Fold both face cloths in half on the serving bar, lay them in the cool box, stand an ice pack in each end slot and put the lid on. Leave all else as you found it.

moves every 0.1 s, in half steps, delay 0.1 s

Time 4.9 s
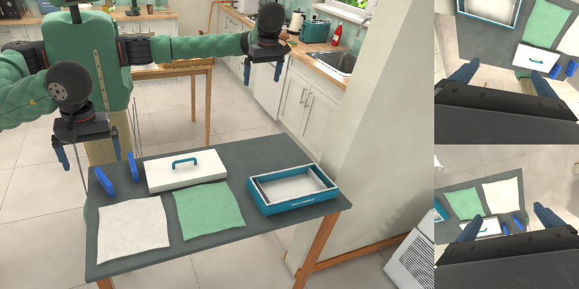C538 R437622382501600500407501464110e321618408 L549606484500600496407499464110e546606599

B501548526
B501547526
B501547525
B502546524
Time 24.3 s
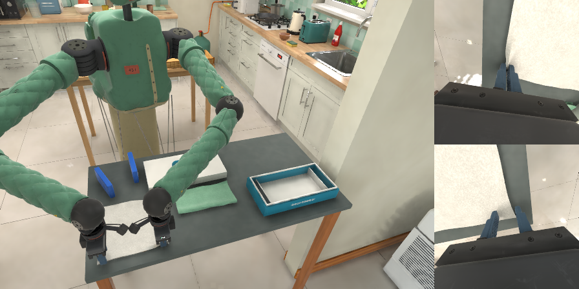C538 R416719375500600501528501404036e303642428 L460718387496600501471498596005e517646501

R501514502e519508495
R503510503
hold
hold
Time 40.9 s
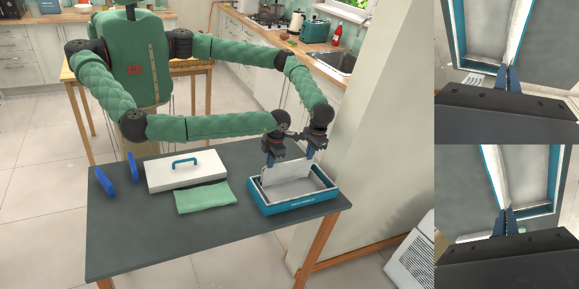C538 R562693462500600500531501405004e434636448 L605691475496600500468499595005e587629600

R516520446500498500500 L517520445e487510420
R517522442 L516524441
R517532445 L516532443
R515538449 L514538447
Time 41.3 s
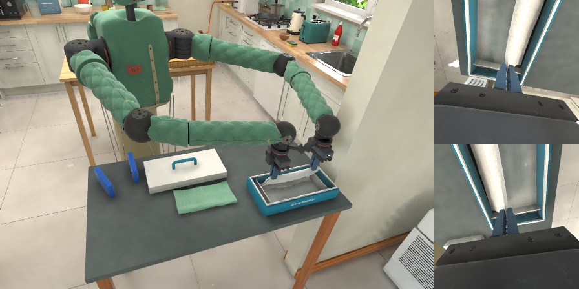C538 R566699451499600501532501405004e438637451 L609697463496600500468498595005e585631587

R512544454 L515542455
R509548467 L511546466
R505546478 L506546479
R501540486 L503540487
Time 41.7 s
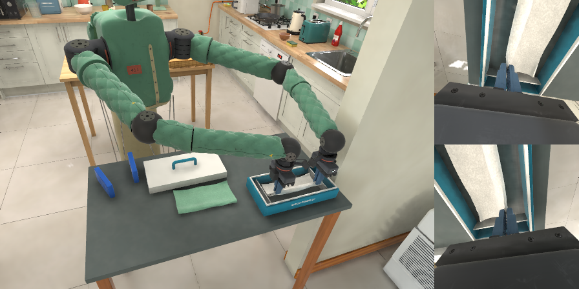C538 R569710441499600501532501405004e442642456 L612707454496600500468499595005e581636577

R499530493 L501530492
R499514498 L499514496
hold
L497496500
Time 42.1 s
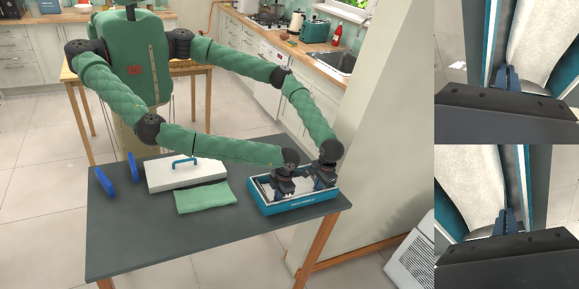C538 R570716440499600501532501405004e443644457 L613714452496600500468499595005e580639575

hold
R496496501500500500516 L497496500500500500515
hold
hold
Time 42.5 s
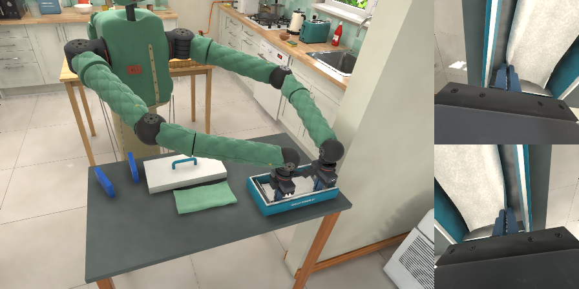C538 R569716440499600501532501405017e443644457 L613714452496600500468499595018e580639575

hold
R496492501 L497492503
R496474501 L496474501e493492472
R496454501 L496452501e494488477
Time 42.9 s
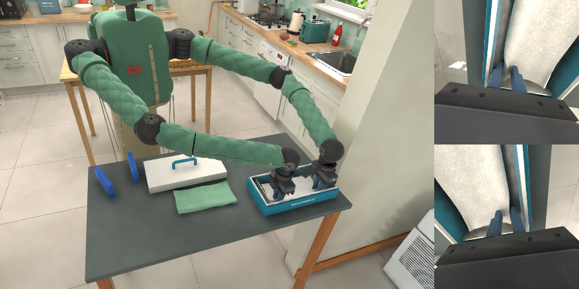C538 R569714439499600501532501405020e442643457 L613712452496600500468499595020e581637575

R496430501 L493428498e495482478
R490422503e516466507 L486422499e495480475
R462430500e486470480 L464428493
R431448491500502500500e453490458 L437448492
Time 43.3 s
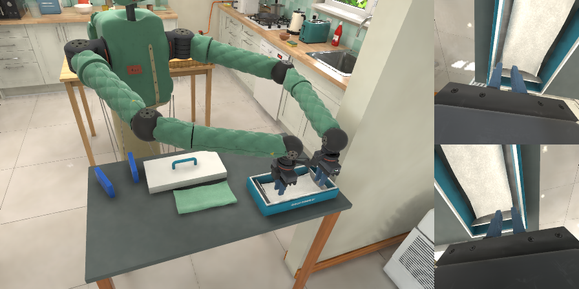C538 R566700440499600500532500405020e438635451 L610697451496600500468499595020e582631576

R409470483e434504448 L412472487
R402488484 L401492485
R399496484 L398500485501502502500
R399498484501502502500 L401496485
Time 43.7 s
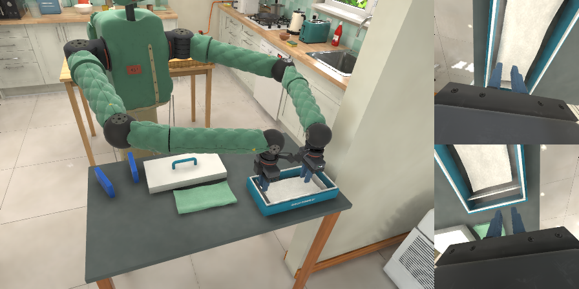C538 R546696436500600500532500405020e417635437 L589694448496600500469499595020e582631576

R395498485e419512457 L399496487e485510466
R393496486e417508462 L400496488500502500500e487506464
R389498484e413510465 L395494488e487508462
R391502486e415514471 L396494486e486510460
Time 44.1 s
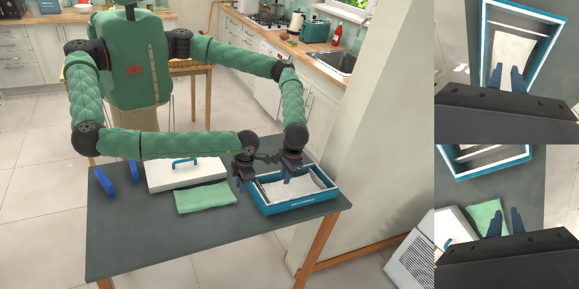C538 R524695433500600500531500405020e396636427 L568694446496600500470499595020e580631572

R392500485501502502500e415510474 L398496485
R398498485 L402498484
R397498488 L401500485501502502500
R394498490501502502500 L402500487
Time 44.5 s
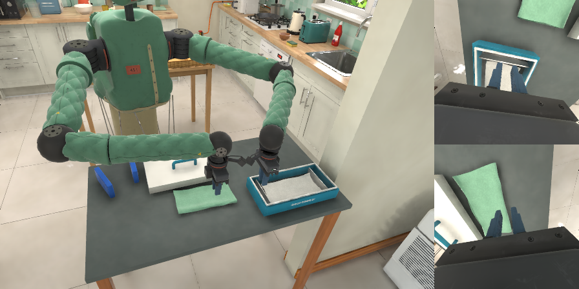C538 R502696430500600500530500405020e374637421 L546694442496600500470499595020e578632566

R392500490 L396498486500502500500
R396502489e411504492 L399498487e474510446
R409518489e422508496 L409516489e473514447
R429534488 L428534491
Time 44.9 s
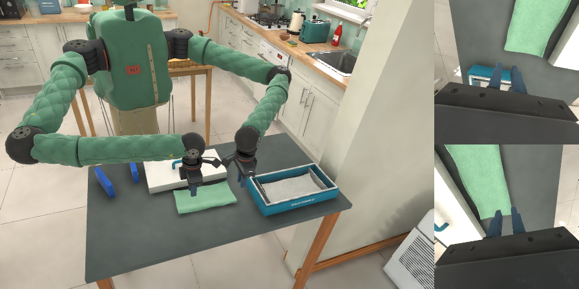C538 R480697427500600500529500404020e353637419 L525696439497600500471499596020e574634557

R462546495 L461544496
R487542497500502500500 L487540500
R501524504 L503524503
R501506504
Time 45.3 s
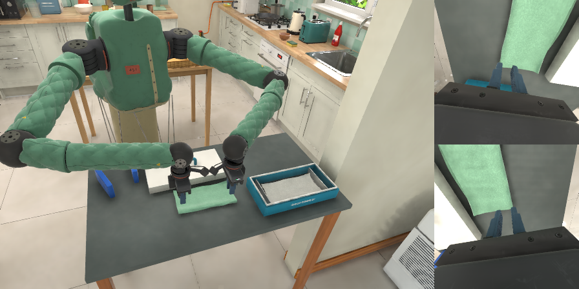C538 R475706426500600501528501404020e348641420 L520704438496600501471498596020e572638554

hold
hold
hold
hold
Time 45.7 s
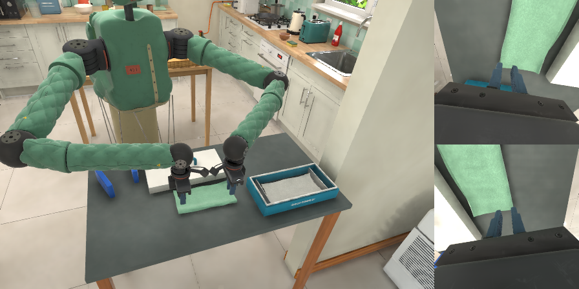C538 R475706426500600500528501404020e348641420 L520704439496600500471499596020e572638555

hold
R501496502
R501496502 L500496503
hold
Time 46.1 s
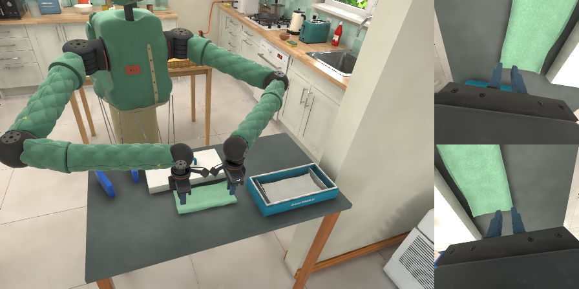C538 R476706426499600500528501404020e348641420 L521704439496600500471499596020e572638555

hold
hold
R507534497500500500516 L501532494500500500516
R513568494500498500500 L502566490
R509570495e525536508 L501570494e484534480
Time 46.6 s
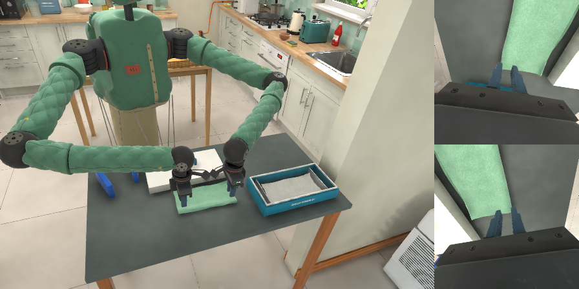C538 R477714426499600501529501404020e350645420 L521711437496600501471498596021e570642554

R503548497e517522505 L500548497e486524486
R498524501 L498522501
hold
hold
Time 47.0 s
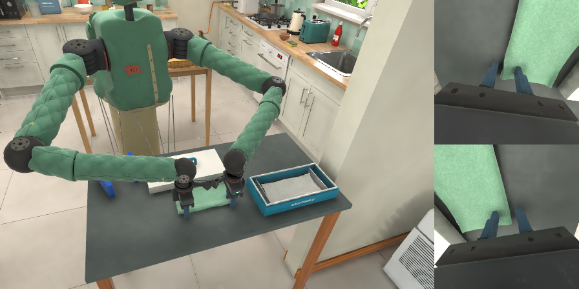C538 R478720425499600501529501404036e351647421 L521718437496600501471498596035e570644553

hold
hold
R498500501
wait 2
R500498503500500500492 L497500503500500500492
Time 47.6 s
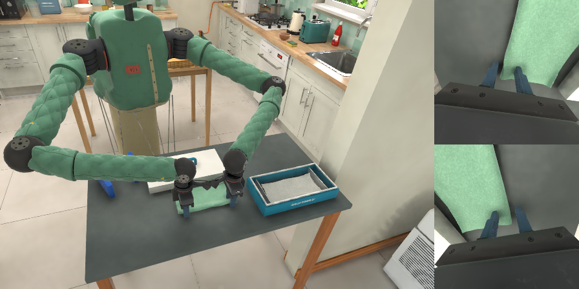C538 R478720425499600501529501404036e351648421 L521718437496600501471498596035e569644553

hold
R498498501500500500492 L498500501500500500492
R498498501500500500492
L500500500497500500492
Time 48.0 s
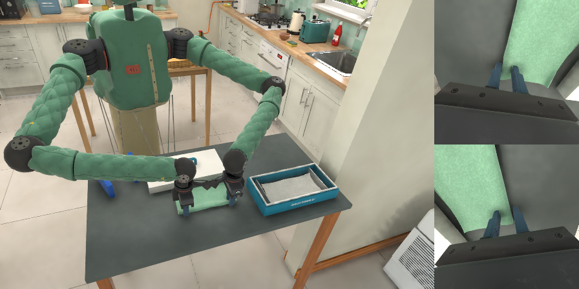C538 R478720425499600501529501404020e351648421 L521718437496600501471498596023e569645553

R500500500499500498492
L500498500500500500493
R500498500498500501494
L500500500499500498496
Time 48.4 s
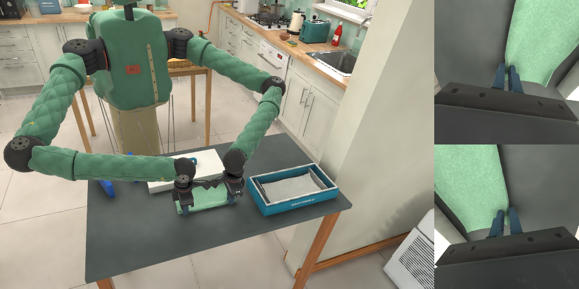C538 R478720425499600501529501404006e351648421 L521718437496600501471498596009e569645553

R498500501500500500497
hold
hold
L500500503500500500497
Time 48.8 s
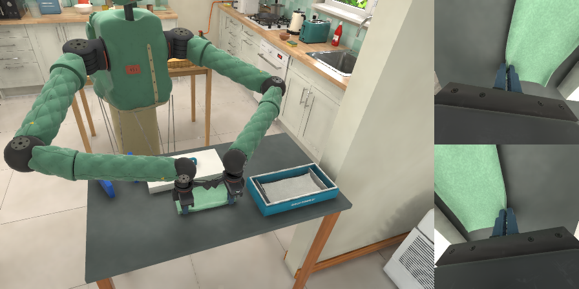C538 R478720425500600501529501404004e351648421 L521718437496600501471498596006e569644553

R497502503500500500497
hold
hold
R496476508 L498476507
R496448514 L494448512
